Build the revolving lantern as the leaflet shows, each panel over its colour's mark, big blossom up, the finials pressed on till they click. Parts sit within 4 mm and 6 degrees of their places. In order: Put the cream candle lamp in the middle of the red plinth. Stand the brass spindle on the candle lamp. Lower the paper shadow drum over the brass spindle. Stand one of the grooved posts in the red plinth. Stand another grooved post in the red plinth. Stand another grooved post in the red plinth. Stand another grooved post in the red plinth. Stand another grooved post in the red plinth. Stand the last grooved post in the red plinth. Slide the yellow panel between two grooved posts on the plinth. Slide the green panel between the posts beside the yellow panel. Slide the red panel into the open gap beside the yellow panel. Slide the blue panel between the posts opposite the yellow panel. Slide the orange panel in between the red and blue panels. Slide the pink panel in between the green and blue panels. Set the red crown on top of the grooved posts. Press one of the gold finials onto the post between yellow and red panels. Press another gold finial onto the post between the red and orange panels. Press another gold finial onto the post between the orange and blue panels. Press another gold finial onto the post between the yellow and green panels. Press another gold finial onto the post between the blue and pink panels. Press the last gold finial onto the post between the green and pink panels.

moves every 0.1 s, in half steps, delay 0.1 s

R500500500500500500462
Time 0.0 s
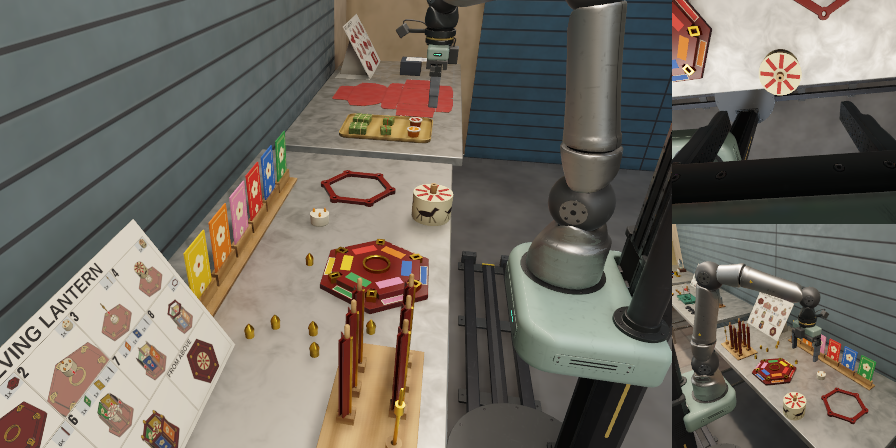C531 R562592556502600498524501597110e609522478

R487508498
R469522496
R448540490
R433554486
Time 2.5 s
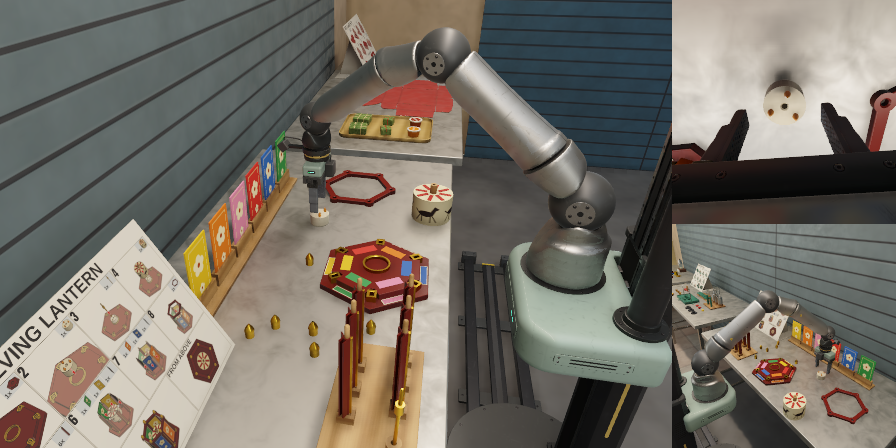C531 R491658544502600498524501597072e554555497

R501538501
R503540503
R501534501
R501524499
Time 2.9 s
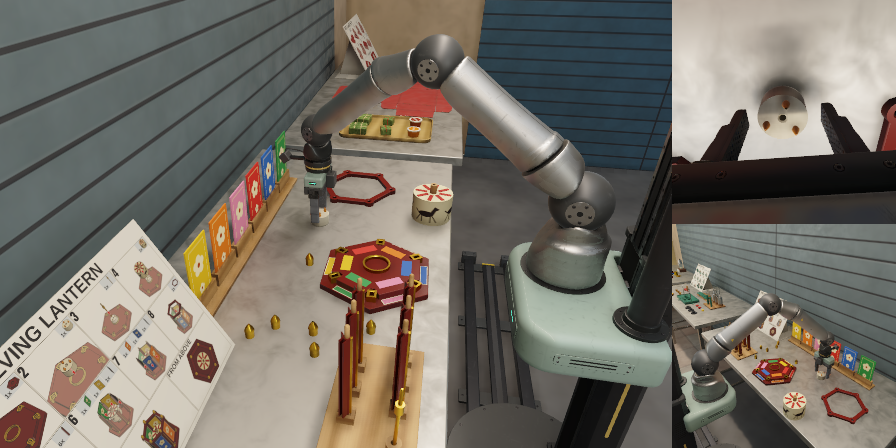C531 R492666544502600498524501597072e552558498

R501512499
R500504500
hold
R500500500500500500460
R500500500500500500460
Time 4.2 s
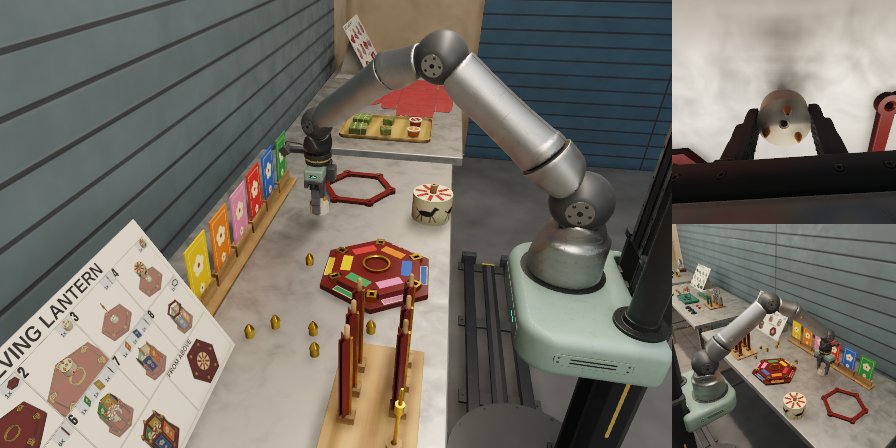C531 R492660544502600498524501597048e554555497

hold
hold
hold
R509496481
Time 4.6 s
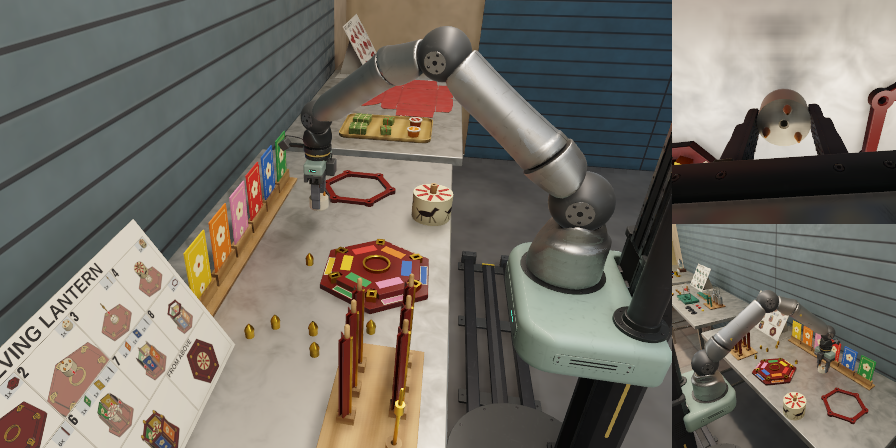C531 R492657544502600498524501597048e554554497

R523492457
R534488434
R541490417
R550490406
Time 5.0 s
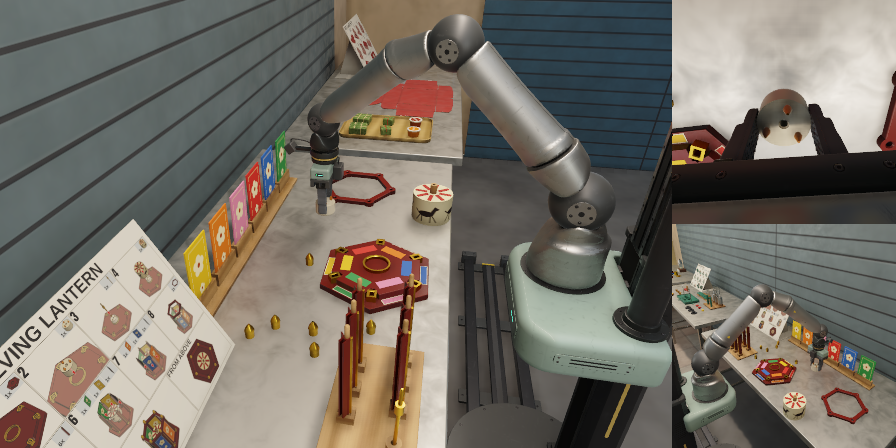C531 R497656533502600498524501597048e558548492

R557490402
R560492402
R558494404
R558500404
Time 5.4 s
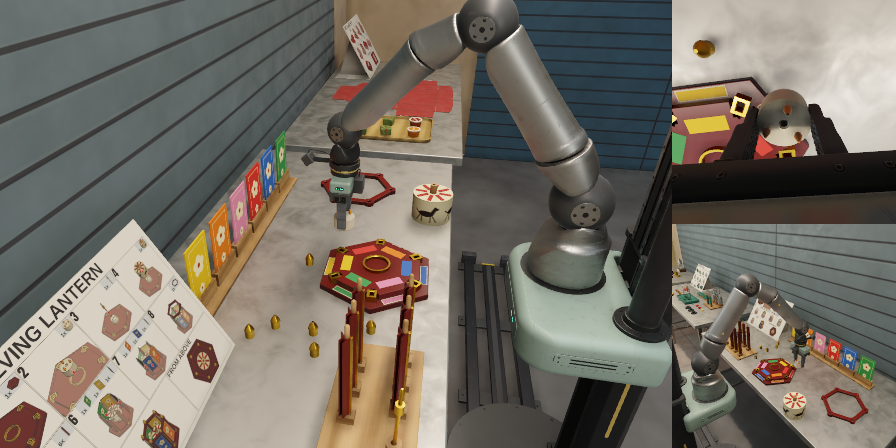C531 R510654512502600498524501597048e568537481

R558504406
R554508413
R549510423
R537512442
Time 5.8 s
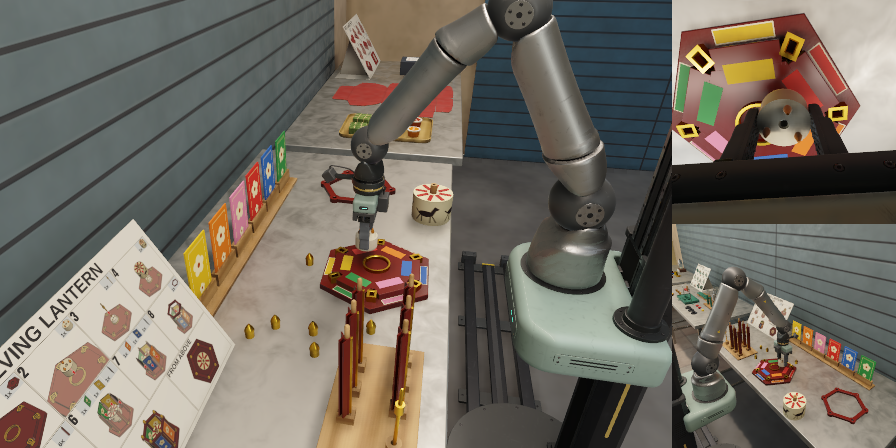C531 R522655492502600498524501597048e577531472

R523512460
R509508481
hold
hold
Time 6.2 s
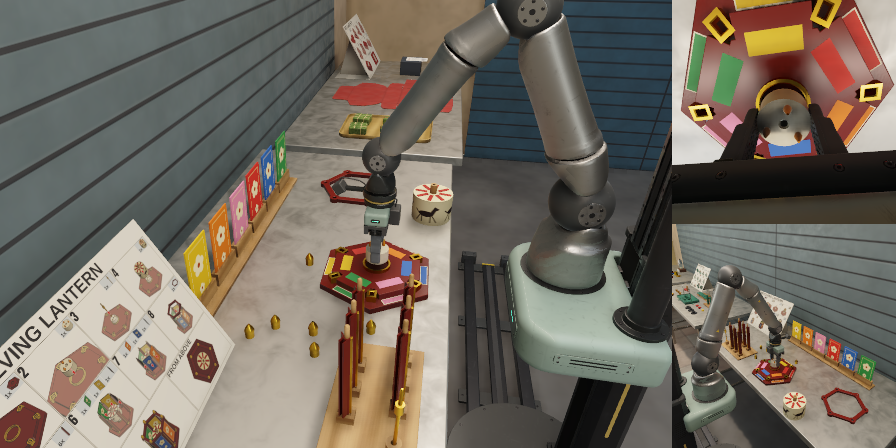C531 R526657485502600498524501597048e580529469

R500500500
hold
R501506499
R501510499
R500512500
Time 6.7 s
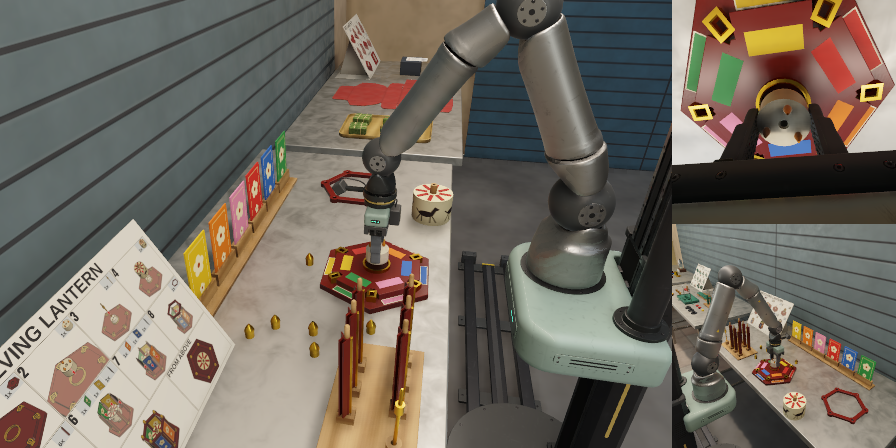C531 R526658485502600498524501597048e580529469

R500514500
R500516500
R500516500
R501510499
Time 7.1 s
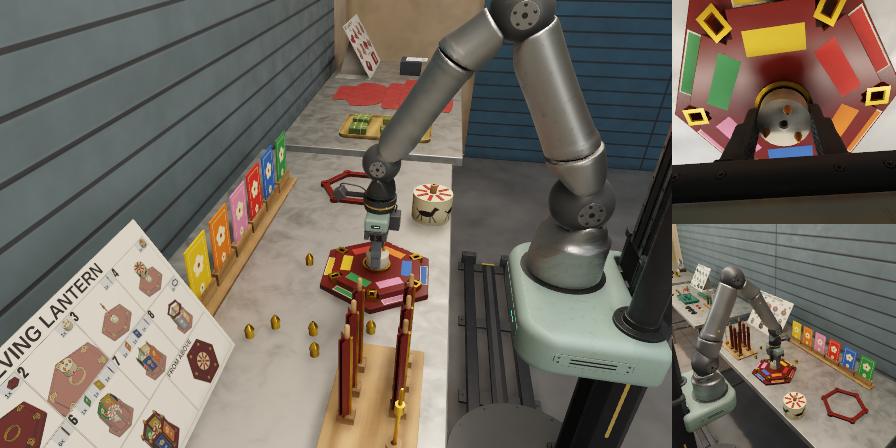C531 R526661485502600498524501597048e577531469

R501504499
hold
hold
R501502499500500500519
hold
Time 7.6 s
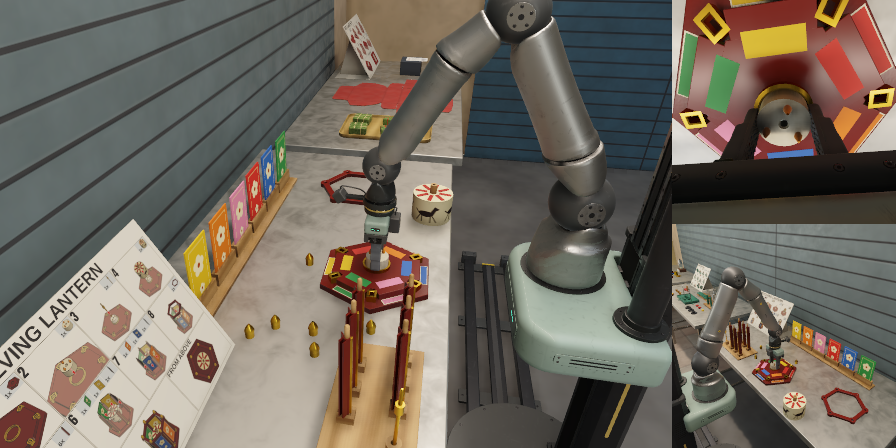C531 R526662485502600498524501597048e576531469

hold
hold
R499488501
R499466501
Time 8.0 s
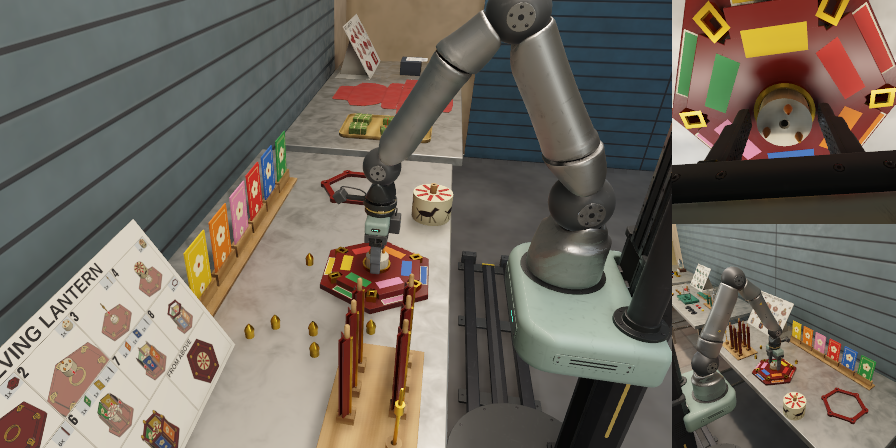C531 R526662484502600498524501597067e576531469

R499450496
R499444484500498500500
R498442462500494500466
R495438435500488500500
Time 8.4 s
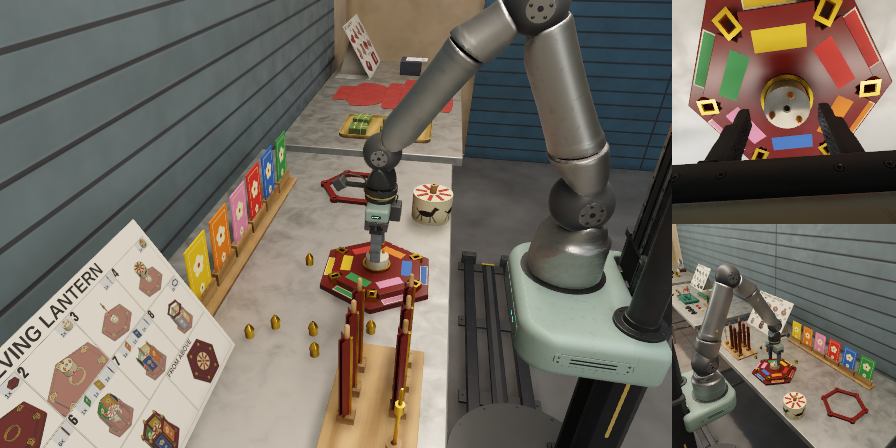C531 R526653483502600498523501597067e584527468

R491434416500484500500
R489430407499484499500
R489432407499482499500
R489434407500480500500
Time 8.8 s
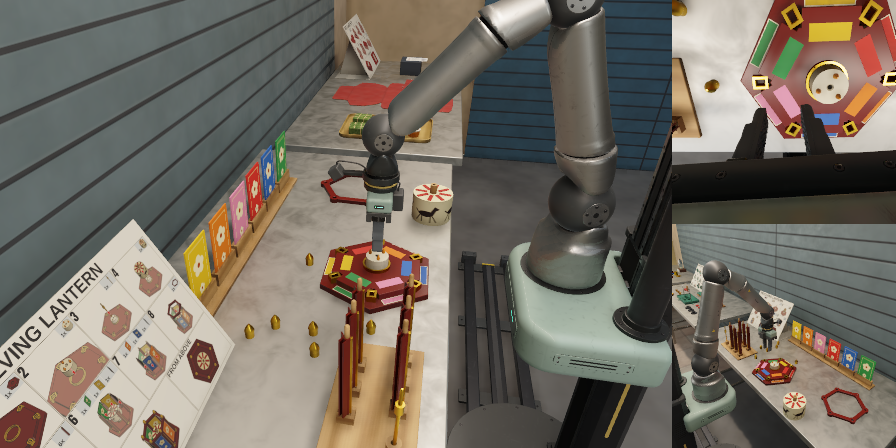C531 R524638466502600498513501599033e594524464

R490440406500478500500
R489444405500478500500
R488448400499478499500
R489450396499476499500
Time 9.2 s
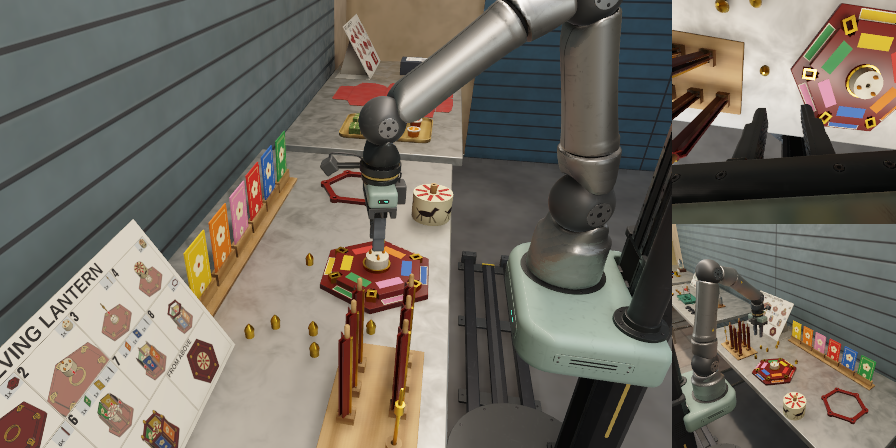C531 R521624446502600499497501600033e599523461

R491456392500476500500
R492462391500478500500
R494474389500478500500
R498490388500476500500e471514459
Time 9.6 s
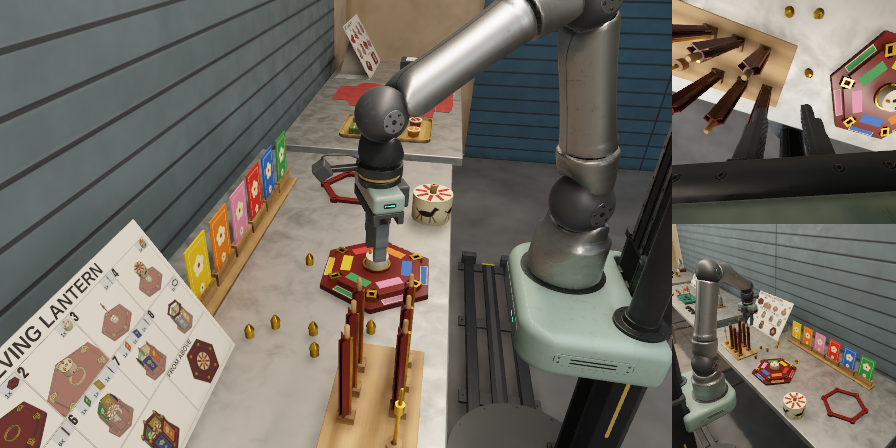C531 R519614422503600500479501598033e596524456

R502504387499478501500
R504514388497478500500
R505526395499480499500
R513544396500482500500
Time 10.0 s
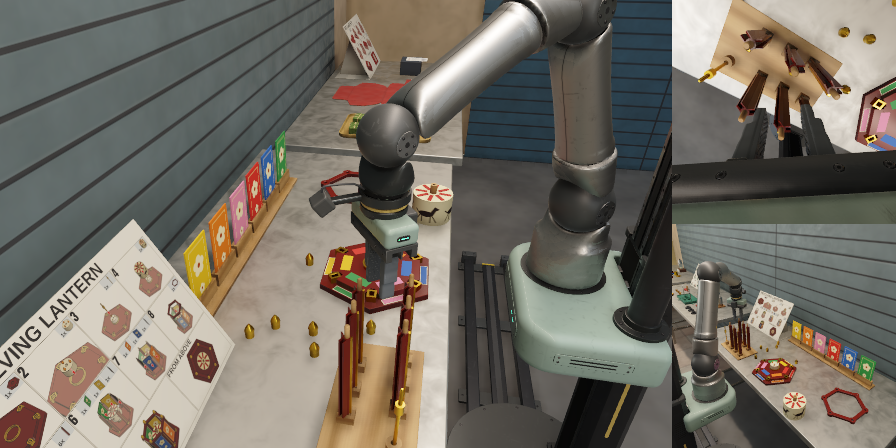C531 R519614397503600500463501593033e589528447

R521554405499484501500
R525554420499486501500
R521546440500488500500
R516536458500492500500
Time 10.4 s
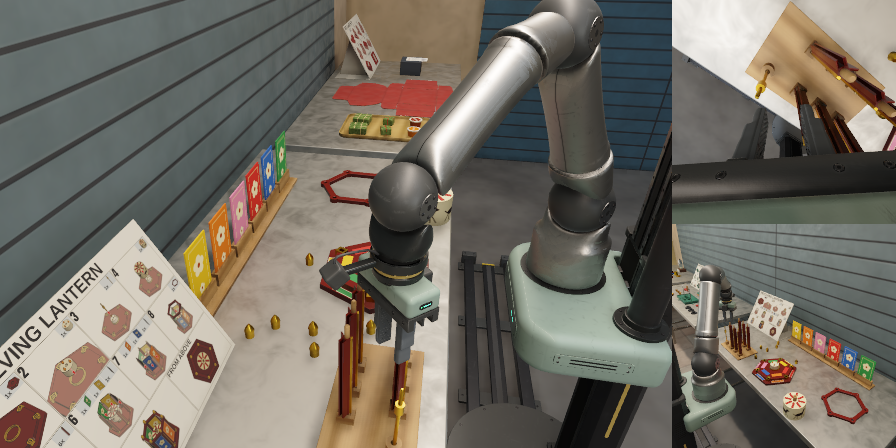C531 R523625377503600500452501587033e582534436

R508522479
R505508493
hold
hold
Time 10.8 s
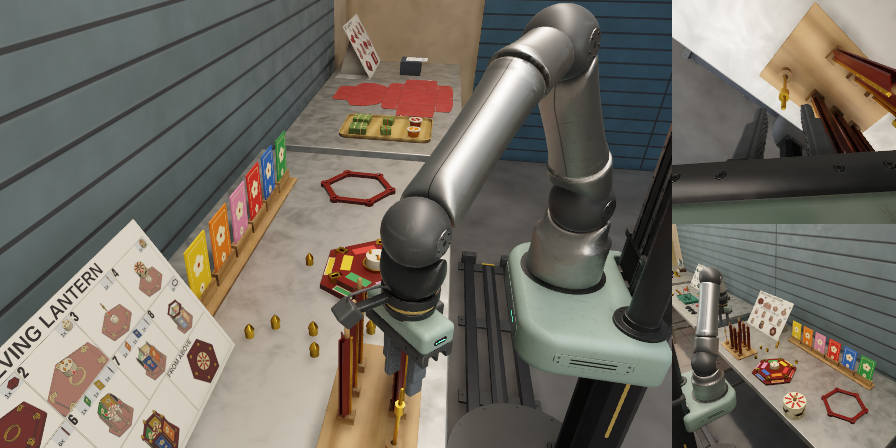C531 R525630371503600501449501586033e580536432

R499514501498500504500
R499528501500500508500
R500536500
R501538499
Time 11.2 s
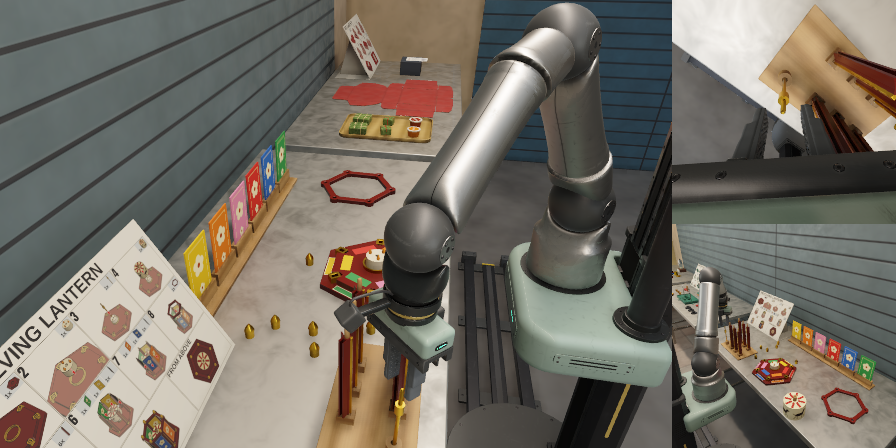C531 R525633371500600500449500586033e580536432

R500534500
R500524500
R499512501
R499504501
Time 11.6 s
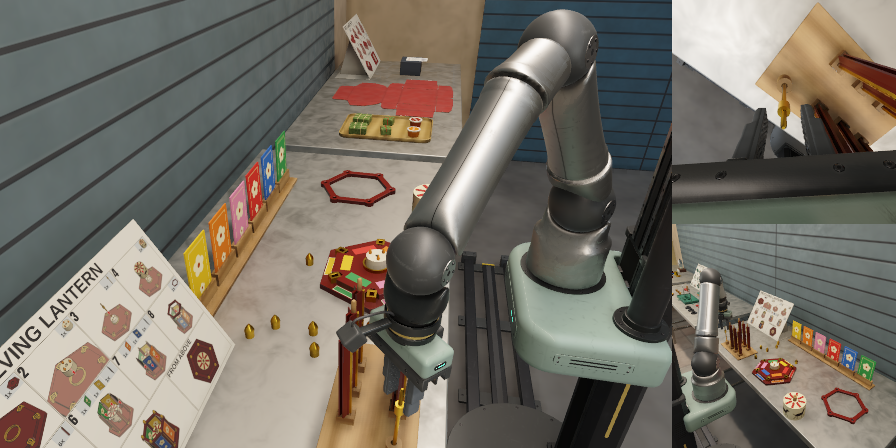C531 R525640371499600500449499586033e578538430

R500500500
R501500499500500500468
hold
R500500500
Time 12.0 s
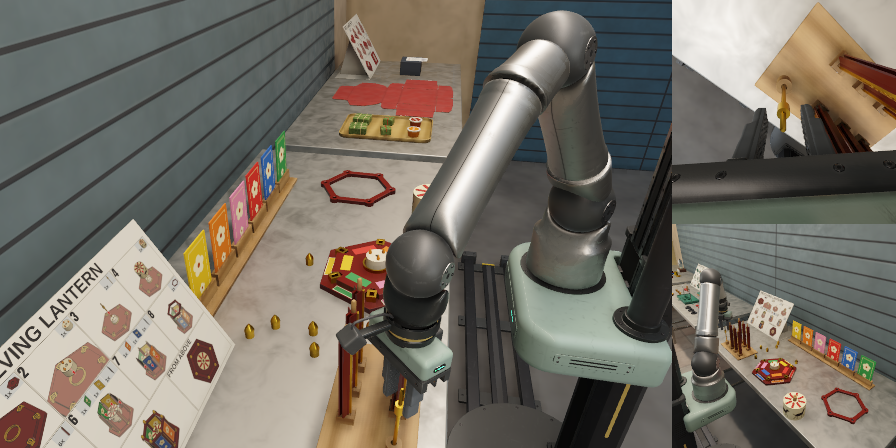C531 R525641371499600500449499586031e578538430

hold
R500496500
R500480500
R500464500
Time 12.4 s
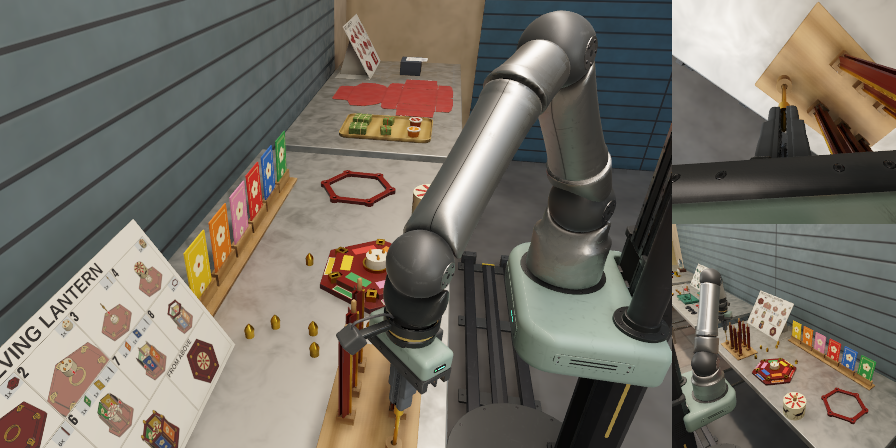C531 R525640371499600501449499586005e578538430

R501458499
R500460497
R500476500
R500492500
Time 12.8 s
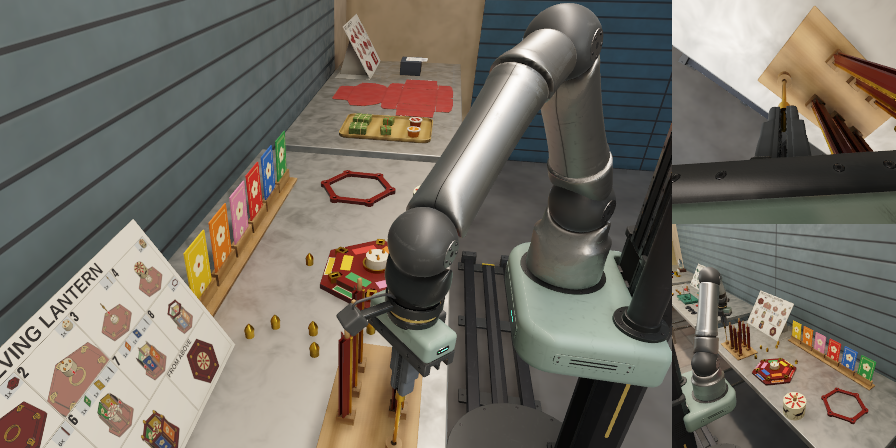C531 R525632371499600500449499586005e581536432

hold
hold
R521498514
R544494530
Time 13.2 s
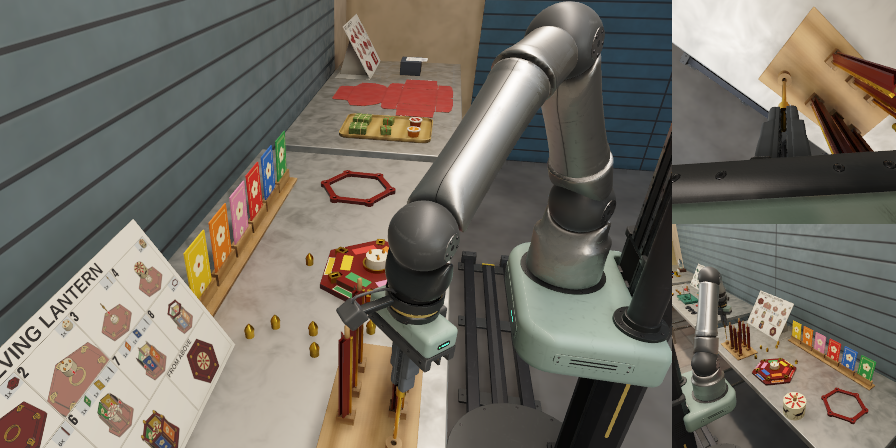C531 R526631371499600501449499586005e581536432

R563482554
R569472573
R558460590
R541454601
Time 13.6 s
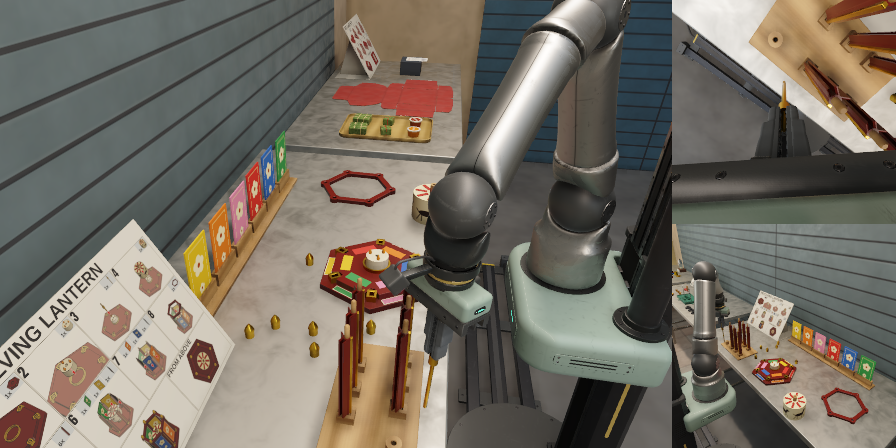C531 R539627384499600500448499586005e592528441

R525452607502500496500
R512450611
R497454616
R489462618
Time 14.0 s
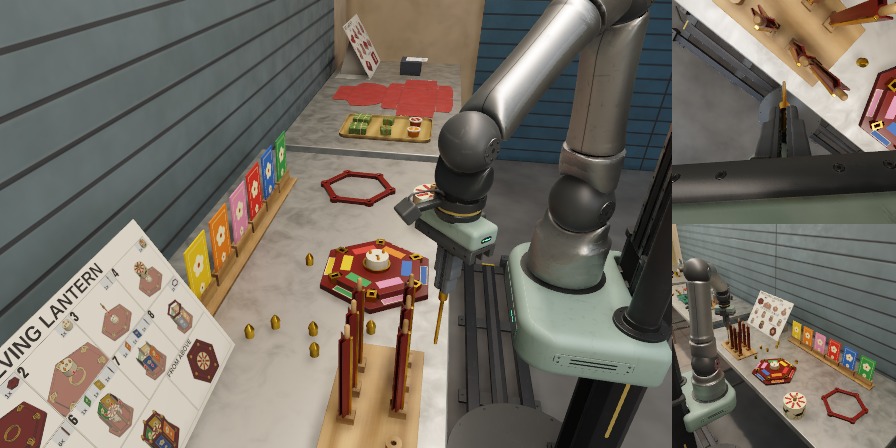C531 R544616407500600500448500586005e608521457

R479472619
R470480622500500497500
R467490624
R466500626501500499500
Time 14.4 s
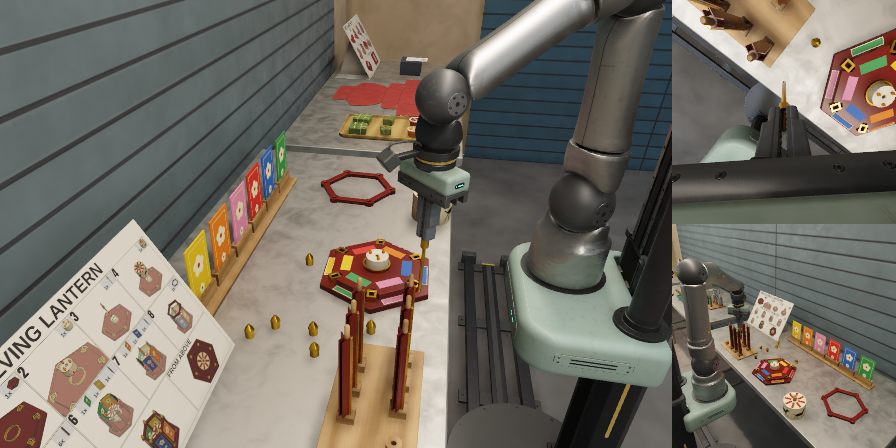C531 R539611434501600499448501586005e618520464

R463512626
R460524623501500499500
R465534613
R470542606
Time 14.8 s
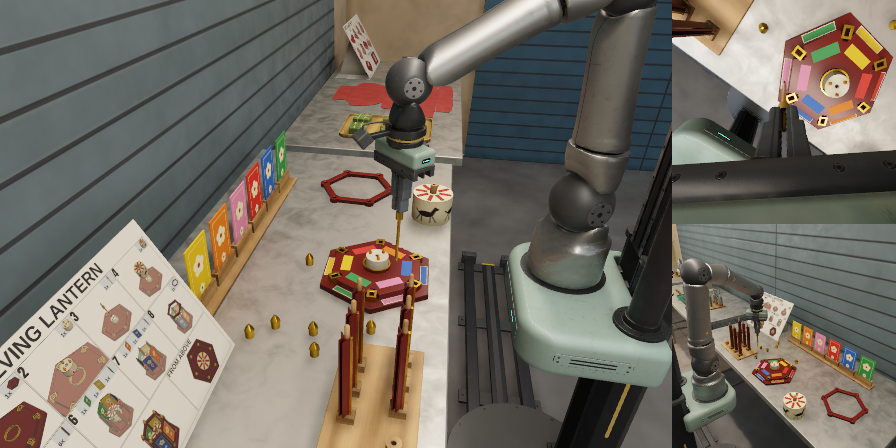C531 R531614461503600500448502586005e616520466

R473548601
R477548591
R483538567
R488524543
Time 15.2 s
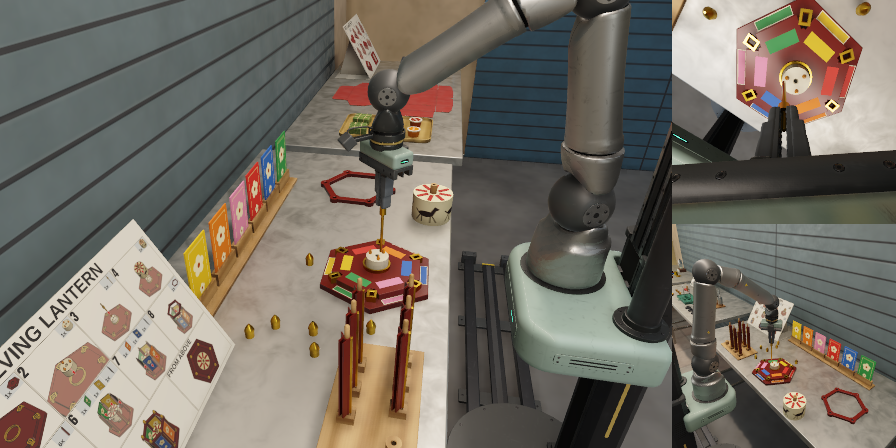C531 R526624481503600500448502586005e605521466

R493512522501500499500
hold
hold
hold
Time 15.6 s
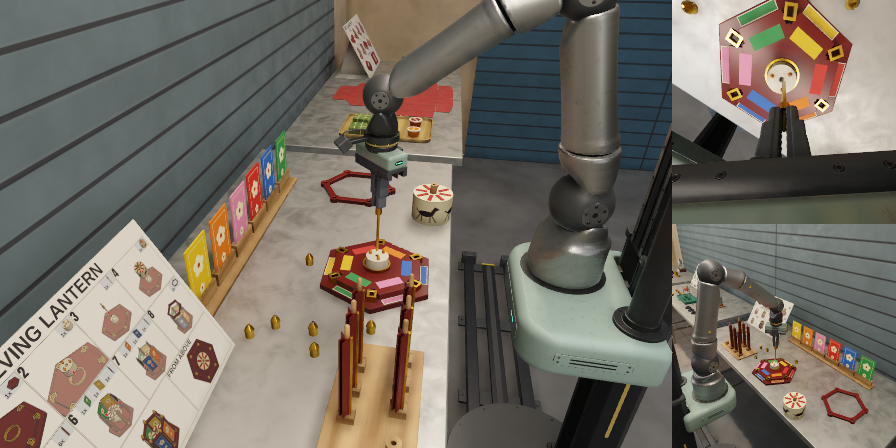C531 R525627485503600500448501586005e601522467

R500506494
R500510492
R502512493
R502512496
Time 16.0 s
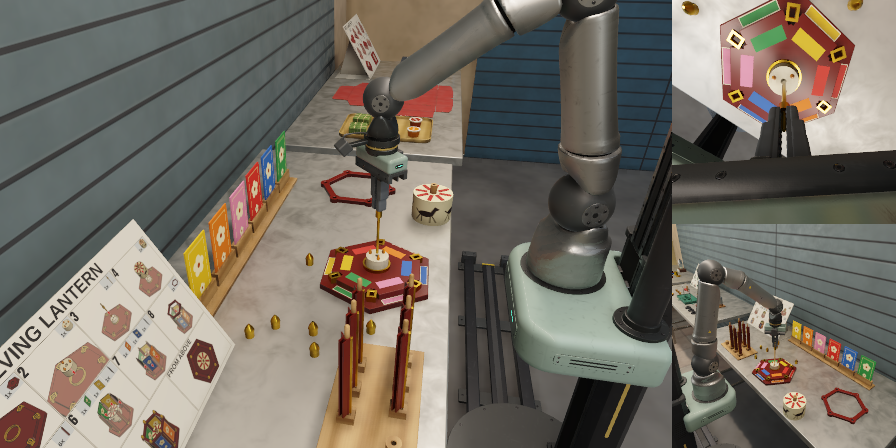C531 R525628484503600500448501586005e600522467

R500512497
R499514499
R499516499
R500518500
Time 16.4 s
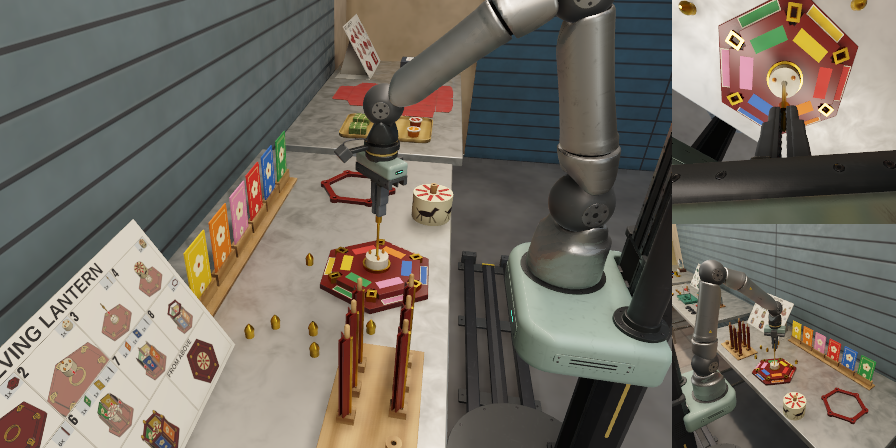C531 R525631484503600501448501586005e599523467

R501518499499500501500
R501516499
hold
hold
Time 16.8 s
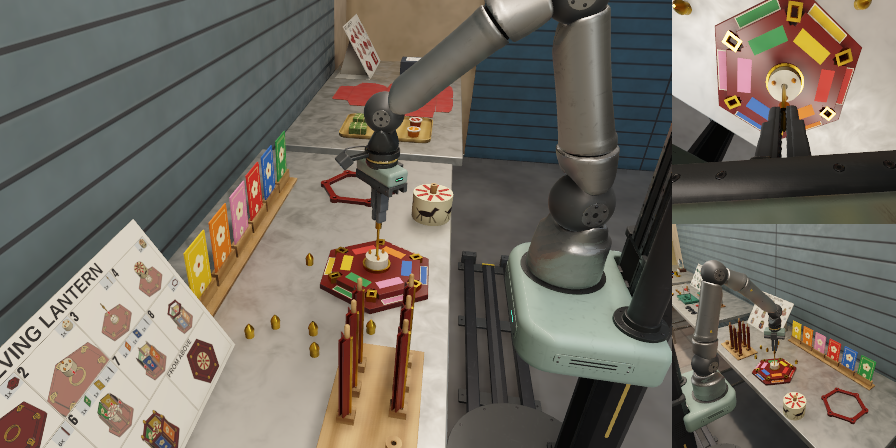C531 R525635484502600501448501586005e597523466

R501500499
hold
R500500500499500499521
hold
hold
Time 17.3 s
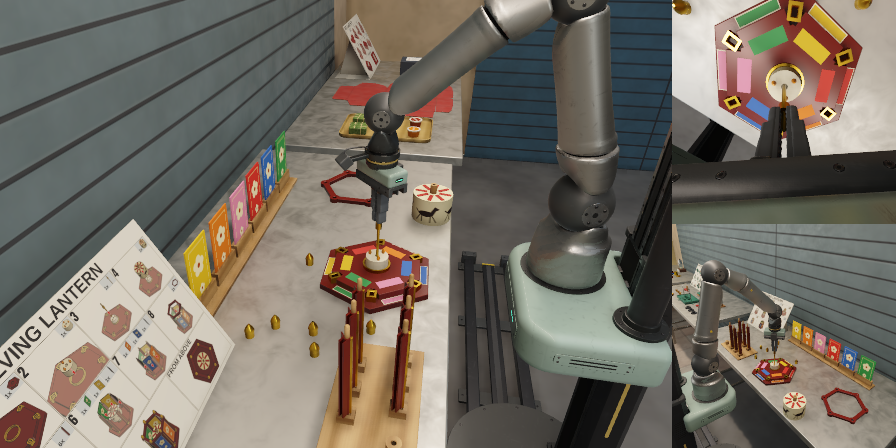C531 R525635484503600501448501586010e596523466

hold
R499498499
R499480499
R500460500
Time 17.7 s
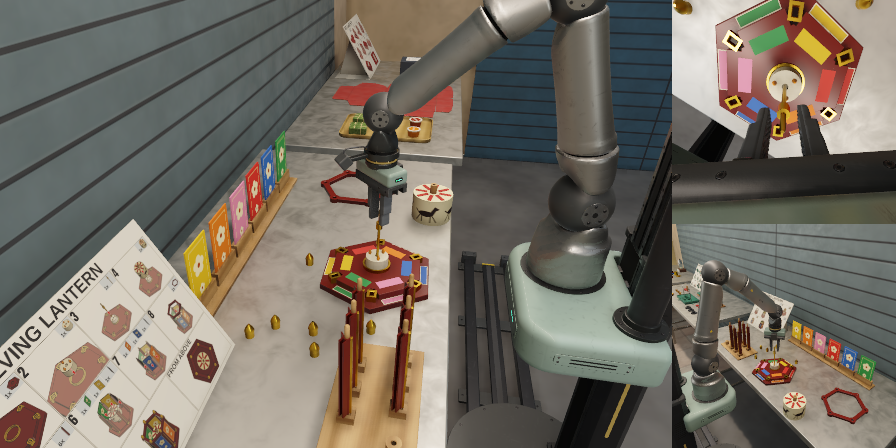C531 R525635484503600500448501586026e596523466

R508454512
R516464529500500500516
R531484558
R548502583
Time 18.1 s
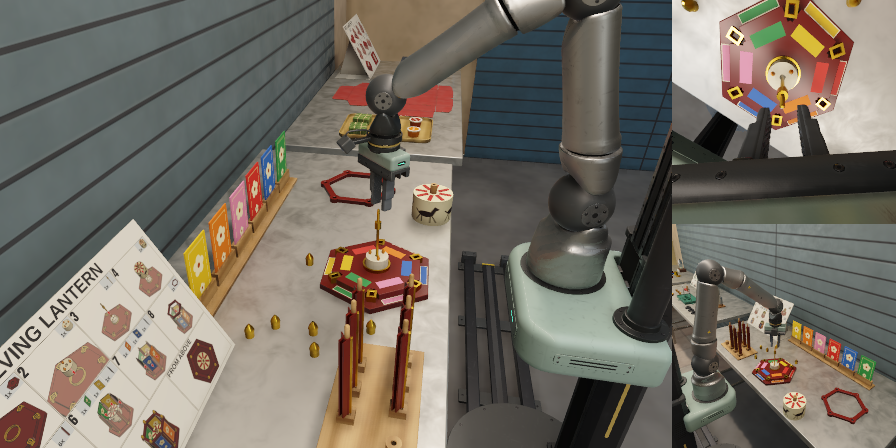C531 R527626487503600500448501586034e602522467

R558510596
R560512599
R562516601
R563520602
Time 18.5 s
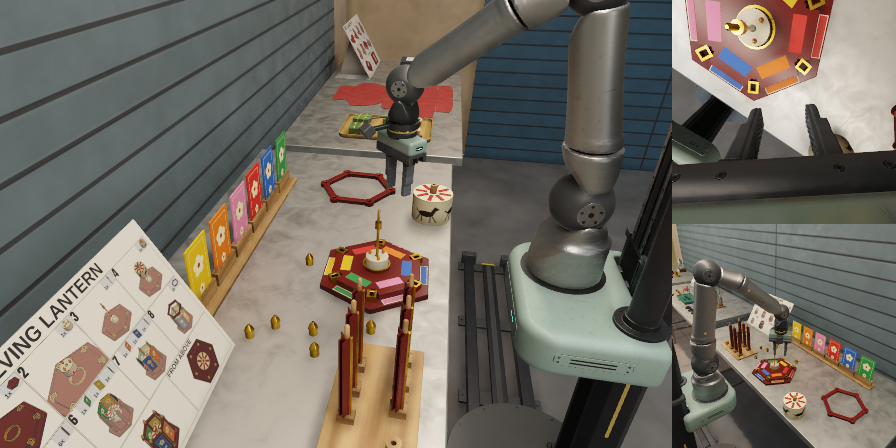C531 R539628506503600500448502586042e606521470

R559526600
R553532597
R554538595e453512526
R557540589
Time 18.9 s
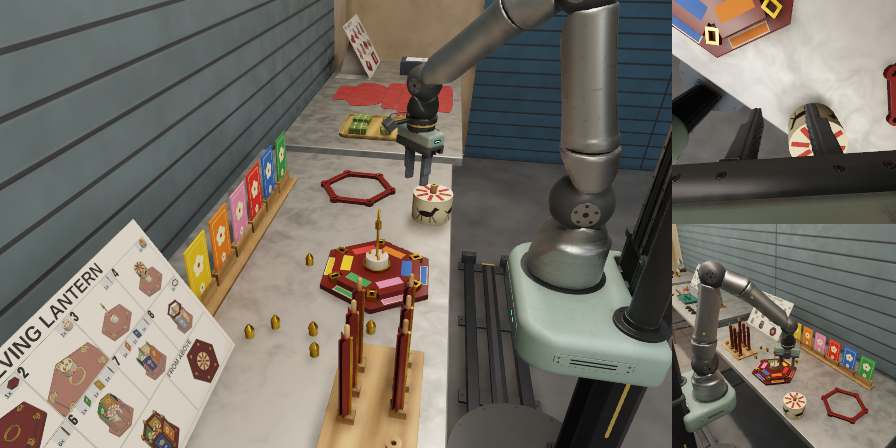C531 R552633528503600500448502586042e603522475

R553536582
R547532576
R534526555
R522518534
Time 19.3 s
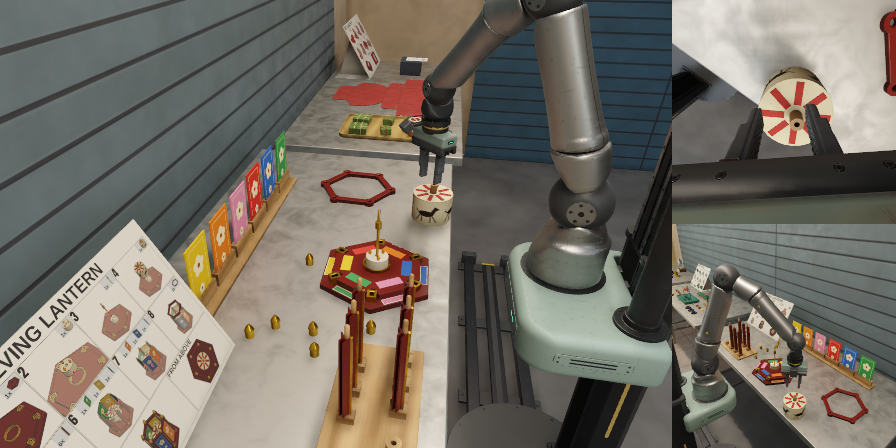C531 R563641547503600500448502586042e593526483

R511508515
hold
R500500500
hold
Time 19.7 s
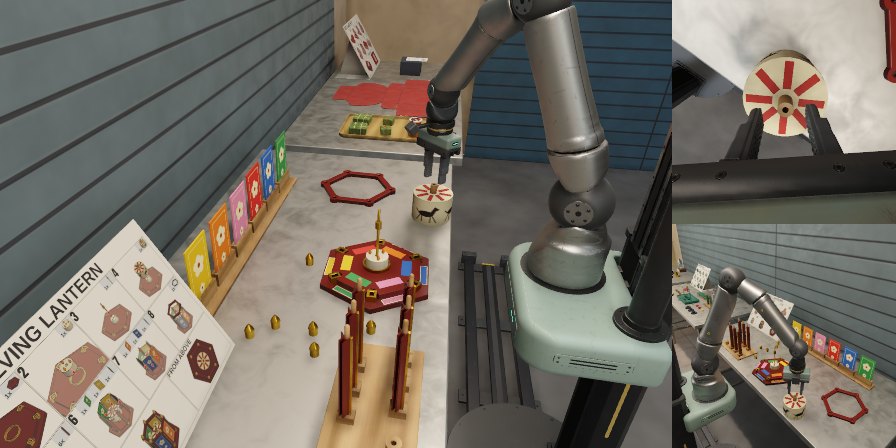C531 R566644551503600500448501586042e591527487

R500504500
R500522500
R501540501
R500542503
R500532500
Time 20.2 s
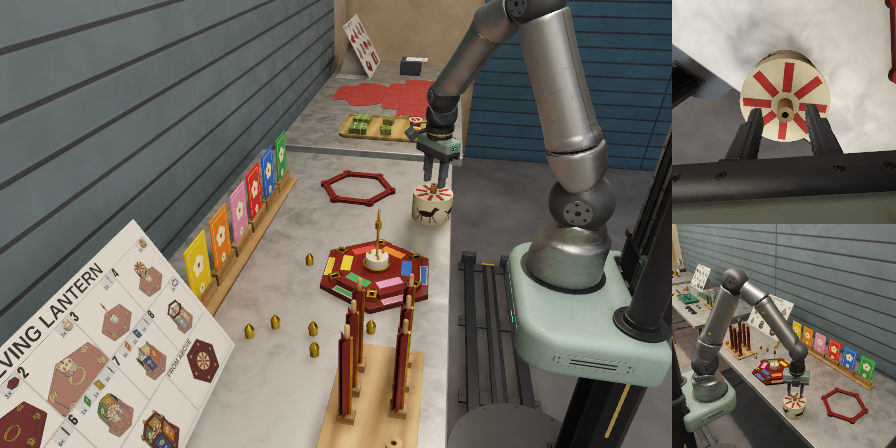C531 R567648551503600500448501586042e589529489

R501516501
hold
R500500500
R499500499500500500460
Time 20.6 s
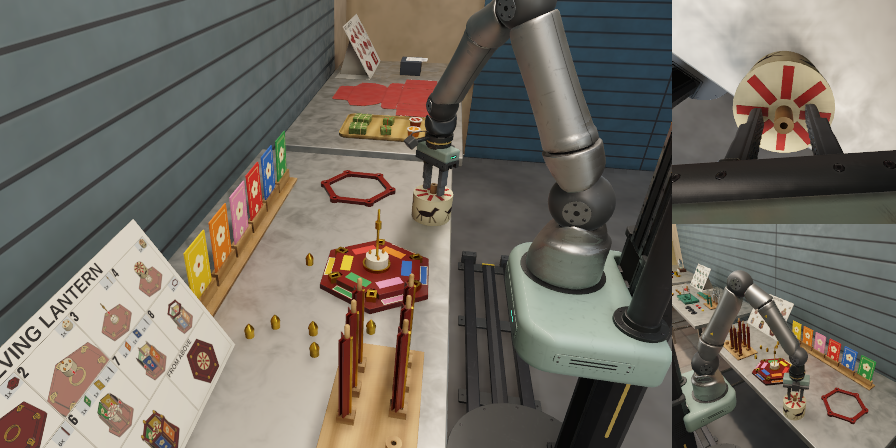C531 R567653552503600500448502586042e586530491

R500500500500500500460
R500500500500500500476
hold
hold
